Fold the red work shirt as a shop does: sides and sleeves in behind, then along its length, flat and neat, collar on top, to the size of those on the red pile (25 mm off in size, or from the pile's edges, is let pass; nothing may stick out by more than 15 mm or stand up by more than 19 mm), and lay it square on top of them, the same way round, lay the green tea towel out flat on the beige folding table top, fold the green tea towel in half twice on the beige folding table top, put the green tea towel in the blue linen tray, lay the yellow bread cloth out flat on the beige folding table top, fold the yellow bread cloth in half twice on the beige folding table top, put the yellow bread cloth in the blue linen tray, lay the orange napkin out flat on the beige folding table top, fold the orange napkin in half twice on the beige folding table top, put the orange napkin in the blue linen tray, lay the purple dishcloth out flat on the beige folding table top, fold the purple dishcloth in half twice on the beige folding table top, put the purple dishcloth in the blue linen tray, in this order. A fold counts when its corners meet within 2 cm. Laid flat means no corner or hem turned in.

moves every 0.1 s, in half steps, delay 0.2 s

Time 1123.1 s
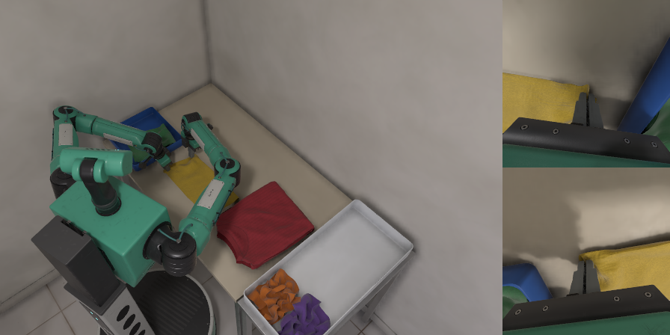C552 R425881567488599490565500424001e474814490 L399881547514598511435501576002e302810557

R500498498500500500509 L500498500502500502509
hold
L500498498500500500500
hold
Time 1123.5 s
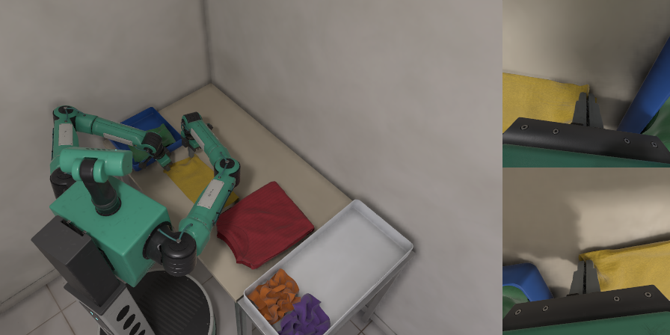C552 R425881567488599490565500424005e474814490 L399881547514598511435500576008e302810557

hold
hold
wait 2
R498498500 L498500500
R496498503 L496500503
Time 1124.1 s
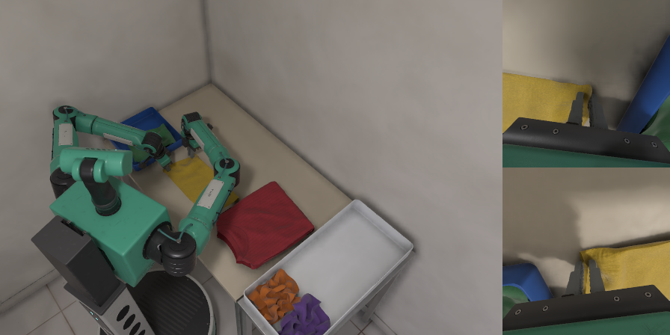C552 R425881567488599490565500424010e474814490 L399881547514598511435500576011e302810557

R491498507 L491498509
R489496512500500500505 L487496512500500500505
R489490512 L487490512
R493482511 L489484508
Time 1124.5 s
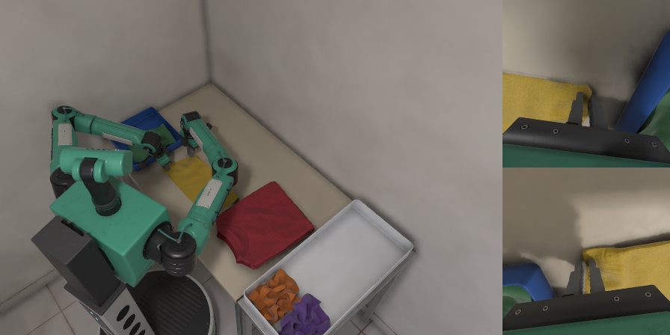C552 R423881569488599490565500424010e470814491 L398881549514598511435500576011e300810557

R497476506 L492478499
R501474504 L493474493
R508476499502500500500 L494472487499506504500
R512476498502500498506 L496472482497512506505
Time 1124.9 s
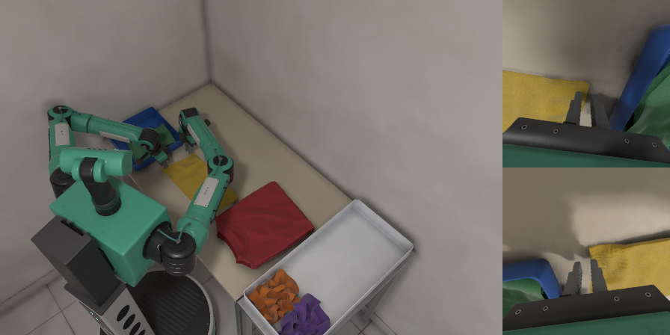C552 R422877571488599490565500424015e468812492 L396877550514598511436501576016e297808556

R514478496502500498500 L495472478497518506500
R514480496504500497500 L493474477495520509503
R516482496503500495500 L493474475495520509500
R516484496503500495505 L496472472495520509503
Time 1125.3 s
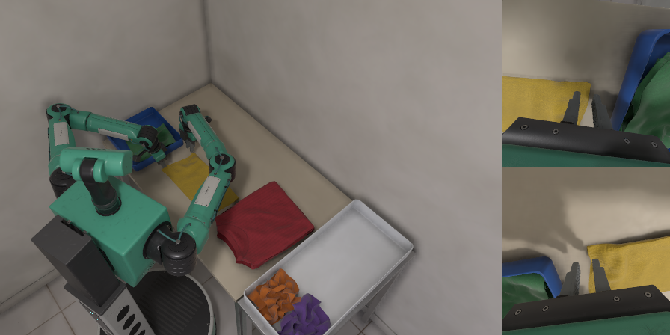C552 R424873571489599491565500424021e469810492 L394873547511599508443500582024e298806556

R516484496 L494474473495520509500
R516484498502500498500 L492476473495520511500
R514484498502500498500 L495478476495518509500
R512488496504500497503 L495480480495516507503
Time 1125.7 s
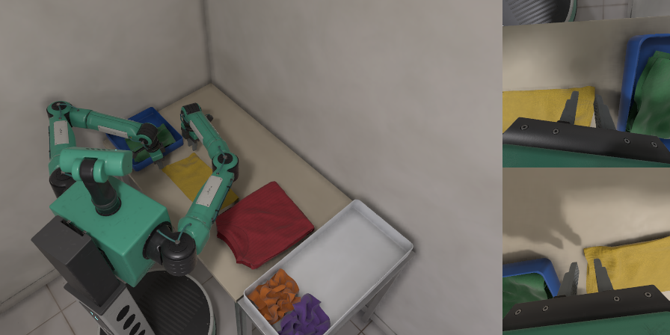C552 R428870571492599493565500424026e473807491 L393867542505600503456499590027e299804557

R510492497 L496486484497510505500
R505494495 L498492488499506504500
L501496494
hold
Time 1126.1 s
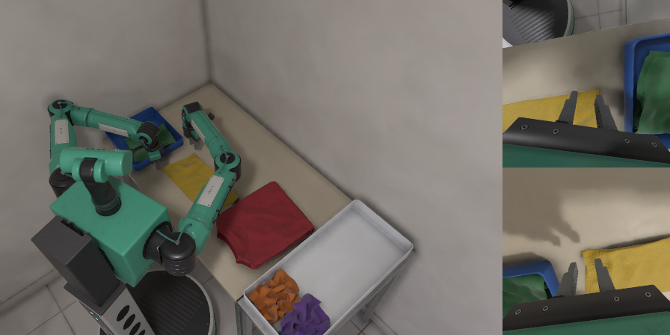C552 R430868571493600495565501424029e475806491 L392864539501600500465500594030e301802558

hold
hold
L499498496500504500500
L499498496500508500500
R502496498500500498500 L499498496500516500500
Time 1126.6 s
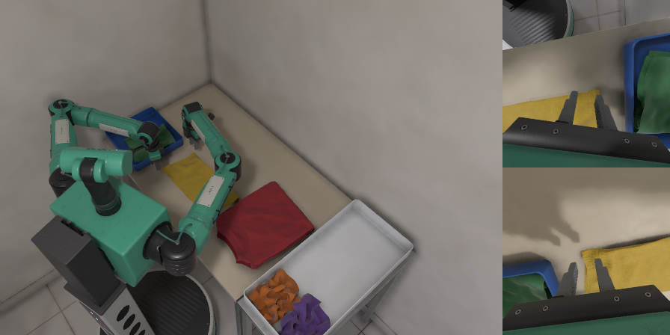C552 R430868571493600495565501424029e475806491 L392864538500600500466500594030e302802558

R502496498502500498500 L499496496500524500500e500492502
R499498496 L499496496500530500500
R499498496502500498500 L501496494500534500500
L501494494500536500500
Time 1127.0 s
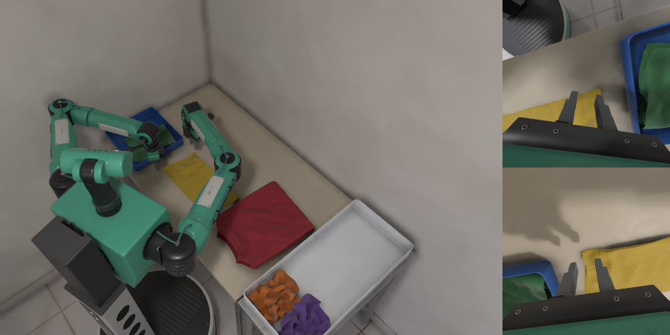C552 R430868571494600495565500424029e476807491 L392864538500600500481500598030e302801558

R499498496502500498500 L499498494500536500500
L497498496500536500500
R501498496502500498500 L499498496500538500500
L499496494500538500500
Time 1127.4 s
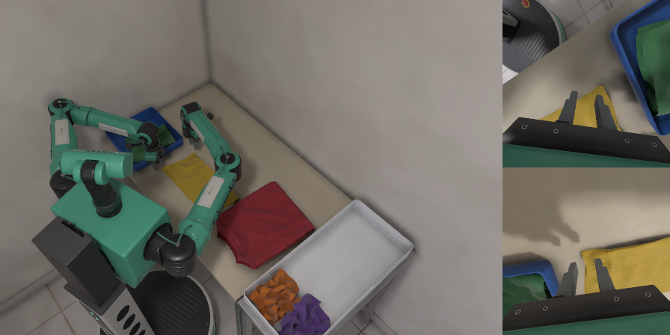C552 R430868571496600496565500424029e475806491 L392864538500600500504500600030e302801558

R500498498502500500500 L499496494500536500500
R500498498504500499500 L499496494502536500500e500494500
R501498496504500497500 L499498496502536500500
R501498496 L499498496500536500500
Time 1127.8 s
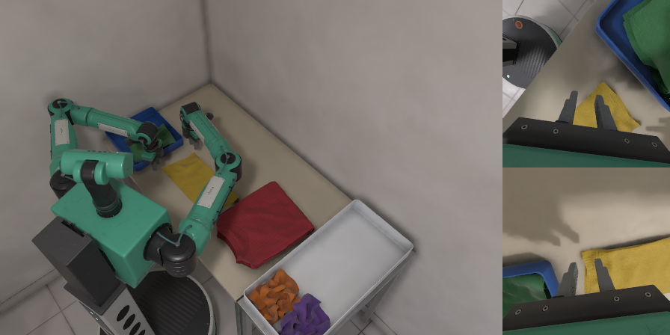C552 R430868571496600497565500424029e476806490 L391863537500600499531501595030e301801558

L499500494498536500500
R500498500502500498500 L499496496500536500500
L499496496500536500500
R499496496502500498500 L499496494500536500500
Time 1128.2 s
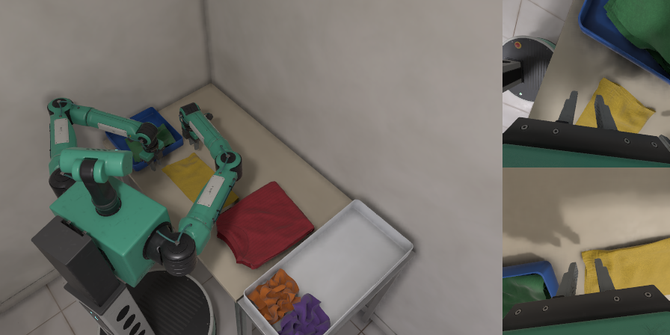C552 R430868571498600498565500424029e476805490 L391863537500600499555501583030e301800558

R501498496502500498500 L501496496500536500500
L501498496500536500500
R501498496502500498500 L502498498500536500500e502492502
R499498496 L500498500500536500500
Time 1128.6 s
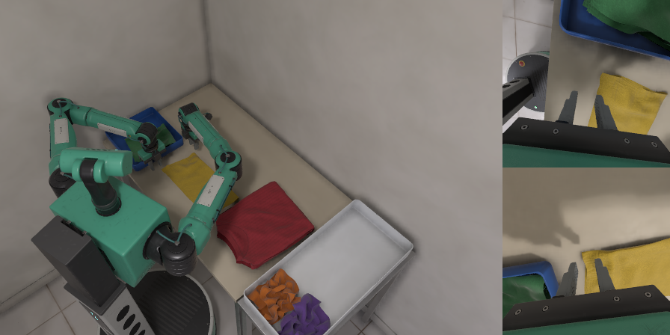C552 R430868571499600500565500424029e476804490 L391863536500600499577500564030e301800558

L502498500502536500500
L502500502500536500500
R499500496 L502502502500536500500
L503502504500536500500
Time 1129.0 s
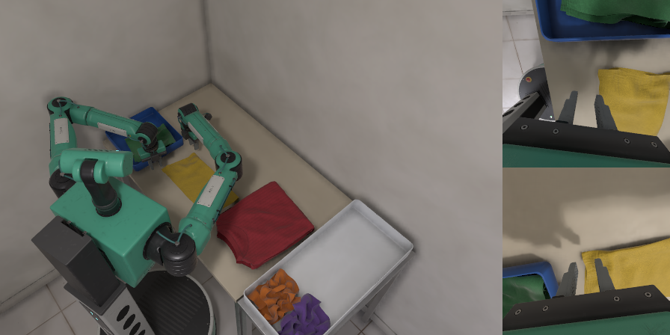C552 R430868571500600500565500424029e476804490 L391863537500600500590500544030e301799558

R499500496 L503500504500536500500
L503500504500536500500
R499500496 L502500502502536500500
L502500502502536500500
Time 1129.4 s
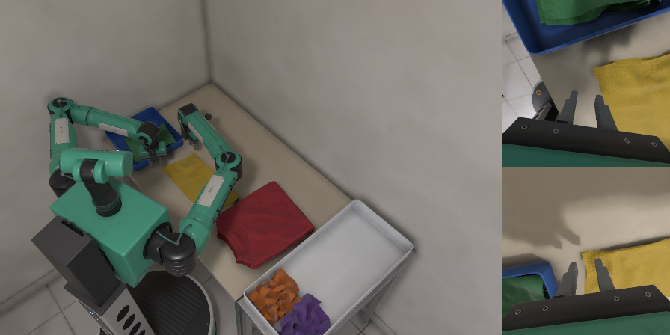C552 R429868571500600500565500424029e476805490 L392864538500600499599500515030e302800558

R499500496 L502502502500536500500
L505502503500536500500e504498501
R499498496 L505500503500536500500
R499498496 L503500504500536500500
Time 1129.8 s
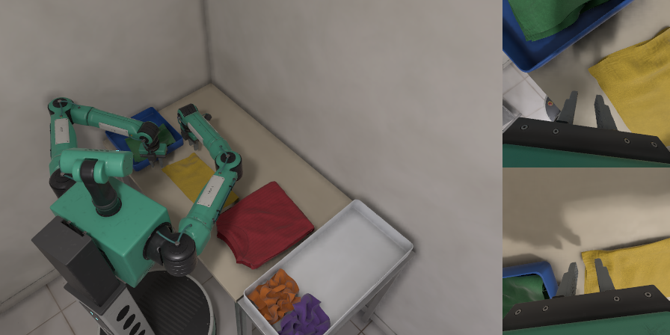C552 R429869571500600500565500424029e476805490 L392864539500600500599500489030e302800558

R499500494 L503502504500536500500
R497500494 L505504505500536500500
R497500496 L507504505500536500500
R497502496 L507508507500536500500
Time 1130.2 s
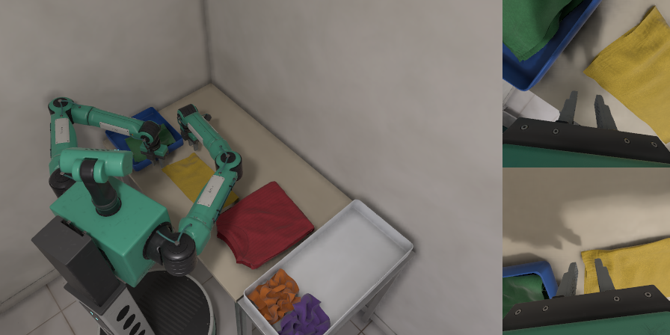C552 R429869570500600500565500424029e476805490 L393865540500600500594500466030e302800558

R497504494500500500505 L508510511502536500504e510498503
R493504493 L510514515502536500500
R493504493 L512516516500536500500
R493506493 L512516516500532500500
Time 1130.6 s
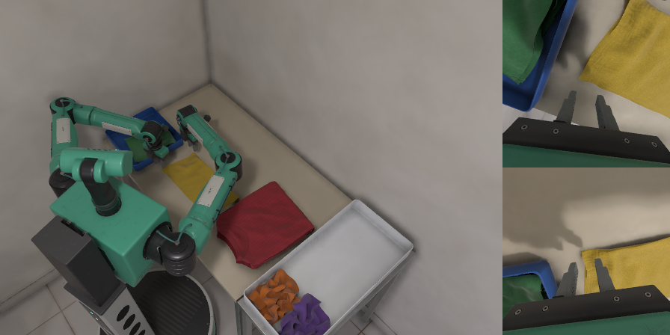C552 R428870570500600500565500424029e476805490 L395868543500600500580500440034e304800559

R493504495500500502505 L512514515500526500500
R495502497500500502497 L509510509500518500500
R497500496 L506506503500512500503
L502502500502506500500
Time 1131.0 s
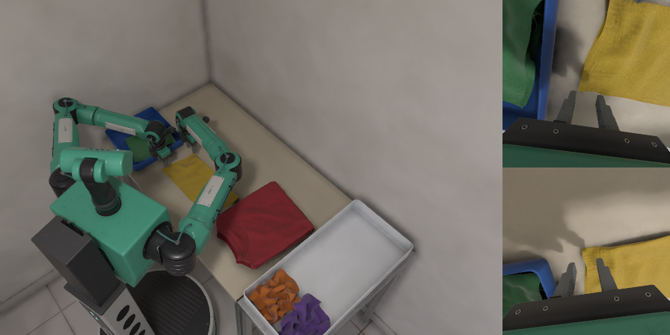C552 R427871569500600500565500424034e476806490 L397871547500600499568500426034e306801559

L500498500502502500495
L500498498
hold
hold
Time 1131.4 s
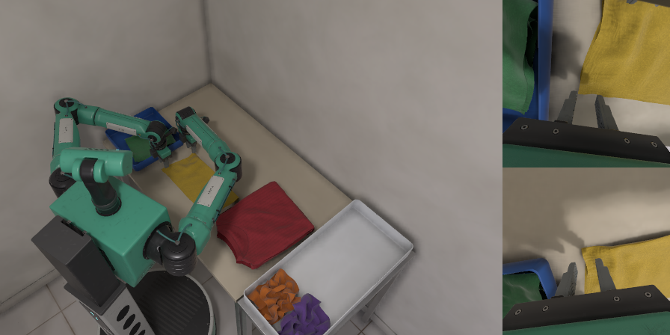C552 R426872569500600500565500424032e476806490 L397871547500600500564500423032e306801560

hold
R500502498 L500500498
R499506496500500498500 L500506500498500500500
R499514496497500496500 L503514504498500498500
R499520496 L503520506497500496500
R501524494497500496500 L503524506495500497500
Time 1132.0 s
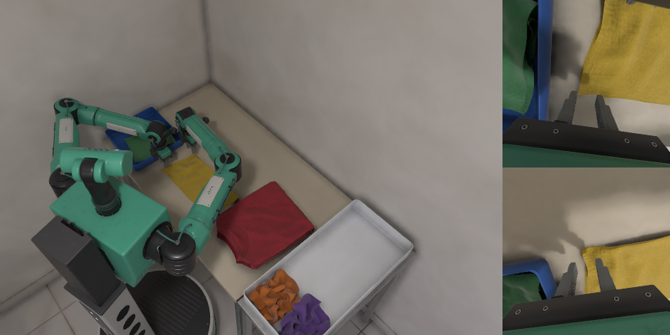C552 R426872569500600500565500424032e475806490 L397872547500600499564500424032e306802560

R503524494495500497500 L503526506495500497500
R501524494 L503526506
R499522496 L502524502500500498500
R499516496 L502516500
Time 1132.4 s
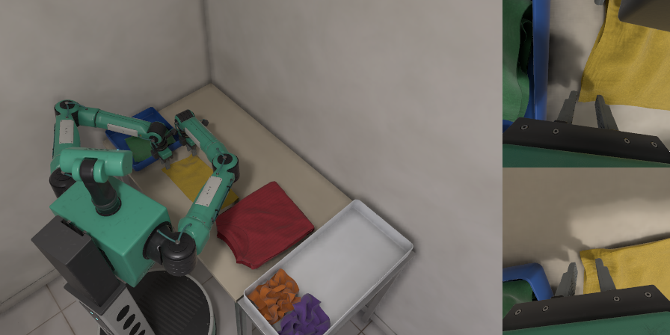C552 R426877569503600497565496424032e473809491 L398877549502600496564496424032e306804559

R502510498 L500510498
R502504498
hold
R499498496500500498500
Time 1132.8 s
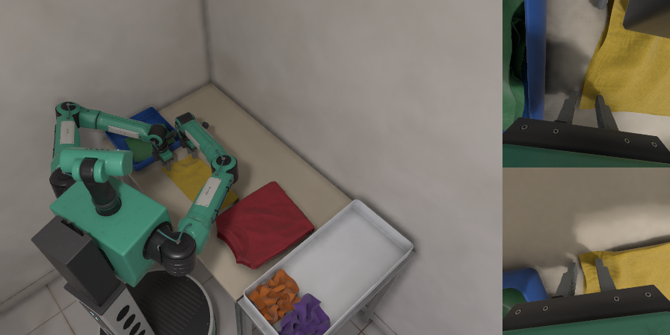C552 R426881569503600496565496424032e472811491 L398882550503600496564495424032e306806559

hold
hold
L502498498
R502500498 L502500498
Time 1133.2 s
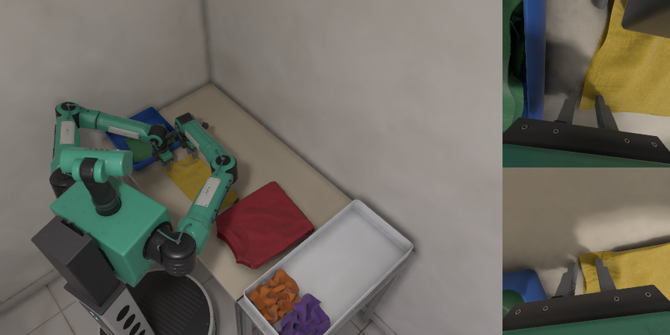C552 R426882569504600496565495424032e471811491 L398882550503600496564495424032e306807559

R502504498 L502504498
R499506496 L500506498
R499504496 L500504498
R500504498 L500504498
R500506498
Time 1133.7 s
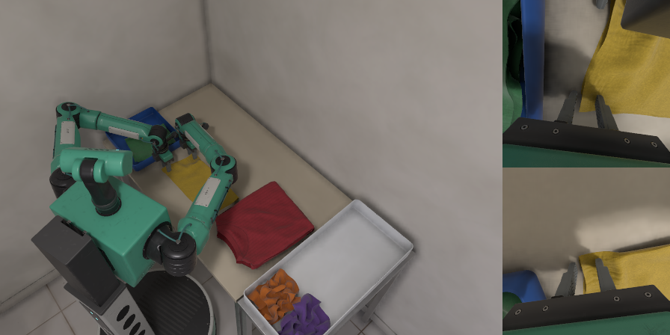C552 R426883569504600496565495424032e471812491 L398883550503600496564495424032e306807559

L500506498
hold
hold
hold
hold
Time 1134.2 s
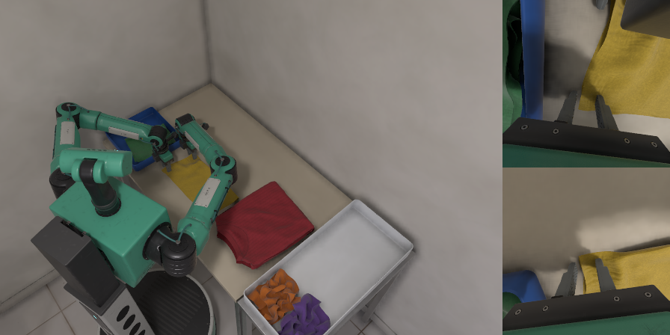C552 R426883569503600497565495424031e471812491 L398883550503600497564496424032e306807559

R501504496500500500500 L502504498
R502504498500502502500
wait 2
R501506496500500500496 L501504496498500500497
hold
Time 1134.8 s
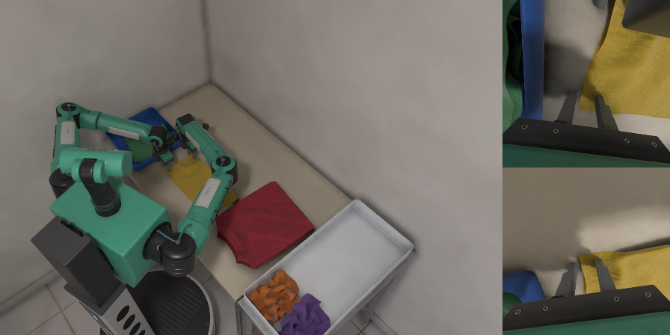C552 R426883569502600497564496423032e472812491 L398883550503600497564496424032e306807559

R503504494500500498492 L503504494500500500496
R503504494 L503504494500500498500
R503504494498500500497 L503504494498502498496
R505504493498500500500 L503504494
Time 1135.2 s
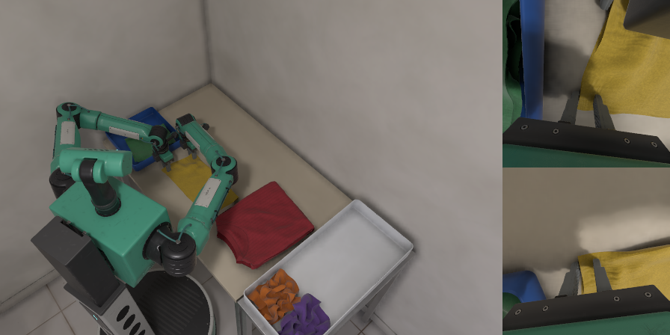C552 R426883568503600497564496423024e472812491 L398883550503600496565495424025e306807559

R505506493498500498496 L505504491498500500496
R505504491 L505504491498500498500
R505504493498500498495 L503504492498500498496
R505506493 L503504492496500499500
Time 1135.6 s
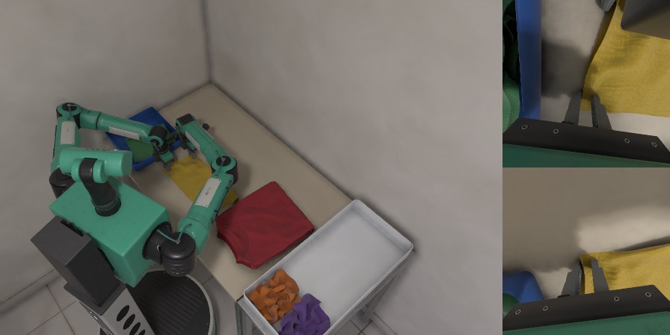C552 R427883568503600496564494424018e472812491 L399883549504600495564494424018e307807559

R505506493498500498496 L505504491496500499495
R507504493 L505504491495500497500
R507504493497500496496 L503504492497500496497
R507504493495500497500 L503504492498500498500
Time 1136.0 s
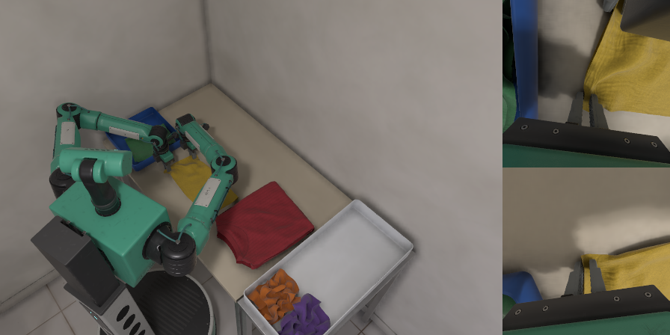C552 R427883567504600494564493424012e472811491 L399883548505600494564492424012e306808559

R505506493495500497497 L503506492498500500497
R503504494
R503504494 L501504494
hold
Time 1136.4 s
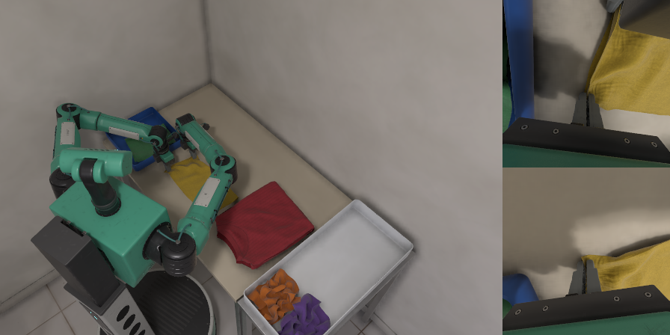C552 R428883566507599492564489424003e471811491 L400883547507599492564490424002e306808559

hold
R503506495 L499506496
hold
R503504495
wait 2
R504506497
L499504496
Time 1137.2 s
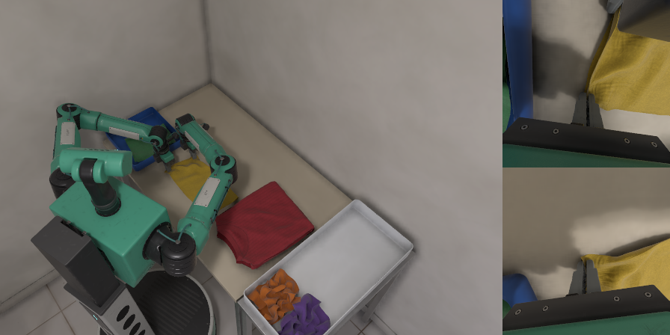C552 R428883566507599492564489424003e471811491 L400883547507599492564490424002e306808559

hold
L499506496
hold
R504504497
hold
hold
hold
R504506497
hold
hold
hold
R504504497
L499504496
hold
R503506495 L499506496
hold
R504504497
hold
hold
R502506498
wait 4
R504504497
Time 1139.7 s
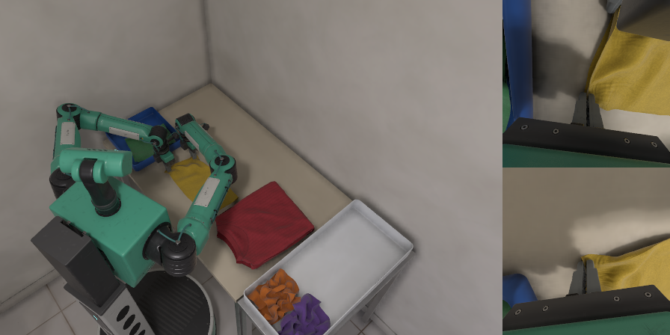C552 R428883566507599491564489424003e471811491 L400883547507599492564490424002e306808559

L499504496
hold
L499506496
hold
R502506498
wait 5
R504504497
hold
hold
L499504496
R502506498
L499506496
hold
hold
hold
R503502495502500502500 L499502496500502502500
R501498496505500503500 L499498496503502504500
R502490498507500507500 L501490496507500505500
R502480498511500509500 L501480496509500507500
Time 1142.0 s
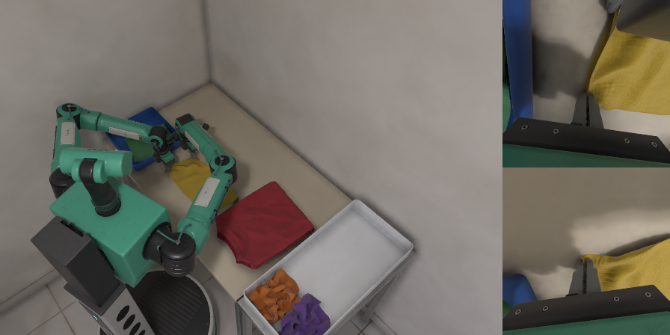C552 R428883566507599492564490424003e471811491 L400883547507599492564490424002e306808559

R503470495511500509500 L501470494509500509500
R501464496509500507500 L503466492507500509500
R502464498 L503466492505500505500
R500464498 L503466494
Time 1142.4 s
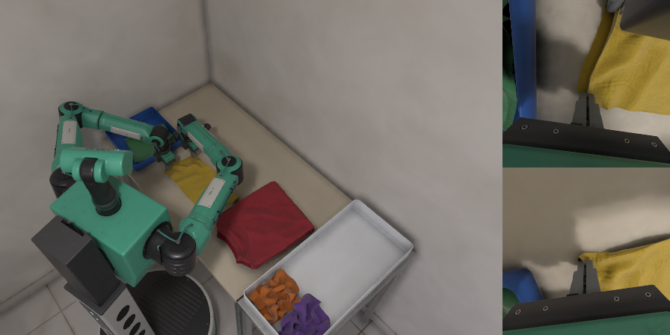C552 R429879566502600498564498424002e478810489 L400879547502600497564497424002e309806560

R502466498 L503466494
R504466497 L503466492
R504470497 L505468491
R502474498 L503474492
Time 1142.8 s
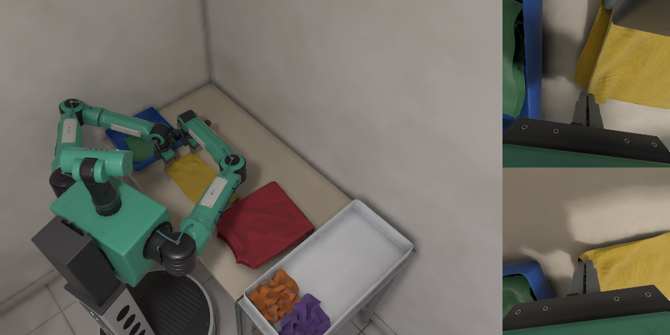C552 R429872566500600500564500424002e480806489 L401873546500600499564500424002e311803561

R502480498 L501482494
R500488498 L501490496
L501494496
hold
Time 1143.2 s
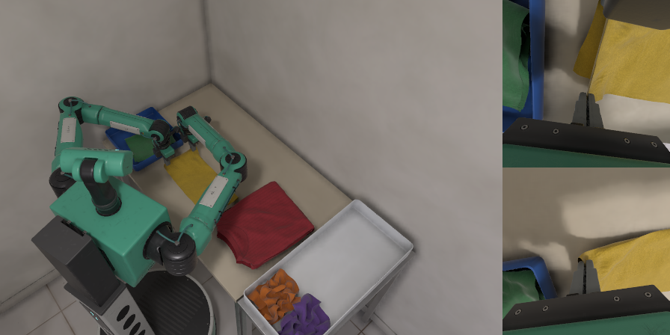C552 R429867566500600500564500424002e481803488 L402867545500600500564500423002e311801561

R502498498
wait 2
R502500498 L500500498
R500502498 L498504500
R500508500 L498510500
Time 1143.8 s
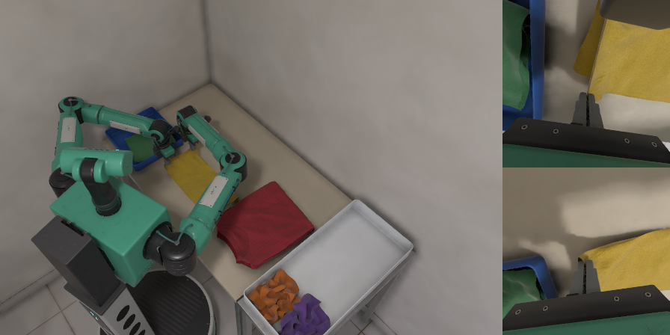C552 R429867566500600500564500423002e481803489 L402867545500600499564500423002e311801561

R498512500 L498514502
R498516500 L498518502
R498520500 L499520504
R498522500 L499522504
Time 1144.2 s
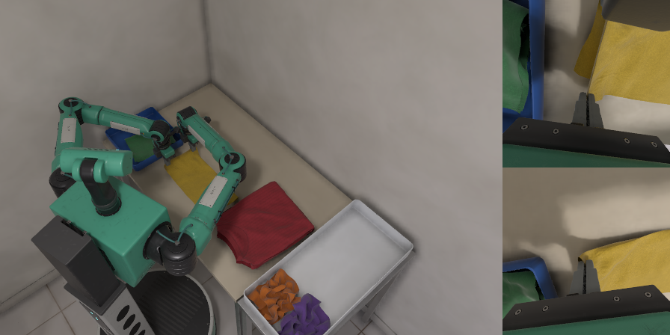C552 R428869567500600500564500423002e480805489 L401870546500600499564500424002e311802561

R498522500 L497522505
R496522501 L497522505
R494524499 L497522505
R496524501 L497522505
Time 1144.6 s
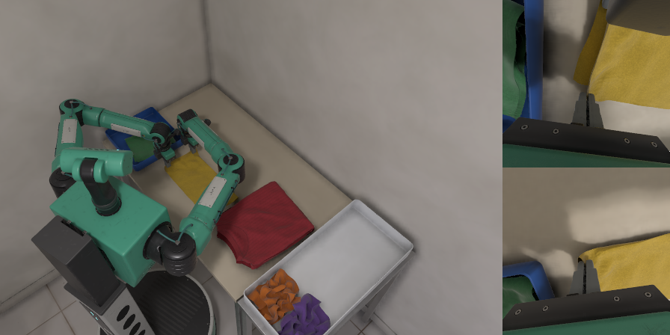C552 R428874567500600500564500423002e479807489 L401874547500600499564500423002e310804561

R498522500 L498522502
R500518500 L498518502
R498514500 L498516502
R498510500 L498510500
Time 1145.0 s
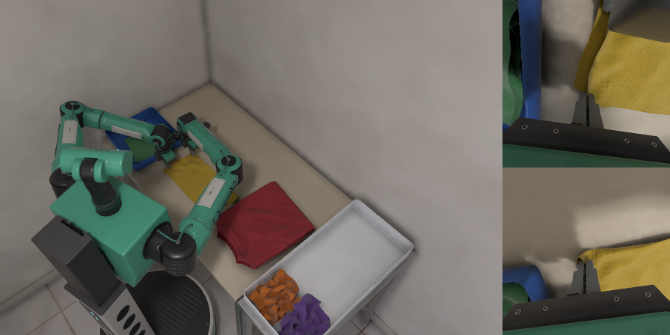C552 R427880568500600500564500424002e476810490 L400880548499600499564500423002e310807560

R498506498 L500506500
hold
hold
hold
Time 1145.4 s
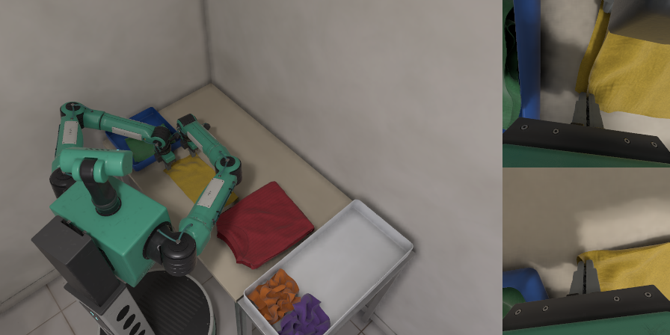C552 R427881568500600500564500423002e476811490 L400882549500600499564500424002e310808560

R502498498500500502509 L500498498500500500509
hold
R500498498
R500496498 L500498498
hold
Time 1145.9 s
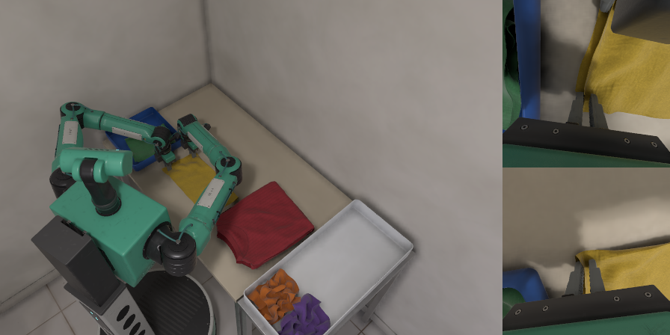C552 R427881568499600500564501423011e476811490 L400882549500600499564500423011e310808560

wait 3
R498498500 L498498500
R494498503 L494498503
R491498507 L491496509
R487496512502500500505 L487494512500500500505
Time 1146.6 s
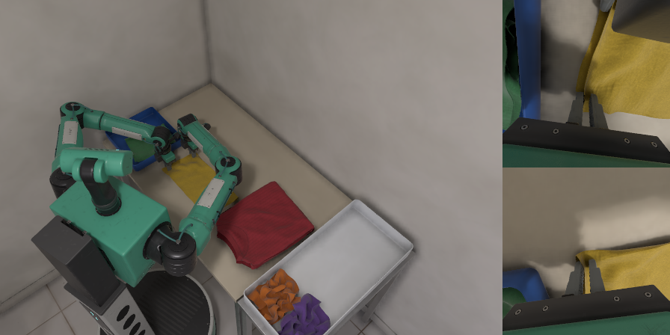C552 R427881569499600500564501423011e475811490 L400882549500600499564500423011e310808560

R487490512 L487490512
R489482510500500500503 L489484510502500500503
R495478507 L493478505
R500476500500500500511 L496476501500500500510e496484501
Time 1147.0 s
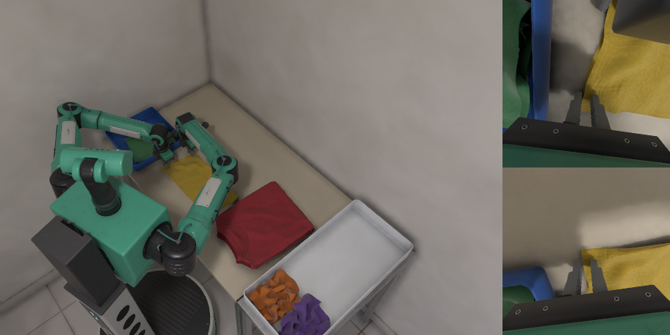C552 R424881571499600501564501423016e472811491 L397881552500600499564499423016e307807559

R507474493 L501474494
R511474488502500500508 L504474487500500500508
R515476488 L506476483
R512482486 L506480483500500500503
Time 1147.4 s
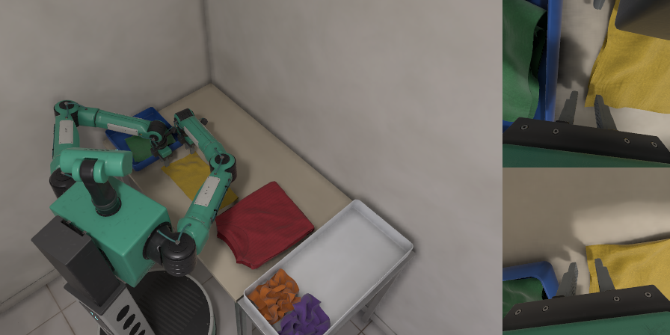C552 R424876572499600500564501424030e471809492 L396876552500600499564500424029e305804559

R511488488 L506486487
R507492491 L505492491
R501494494
R501496496500500500505
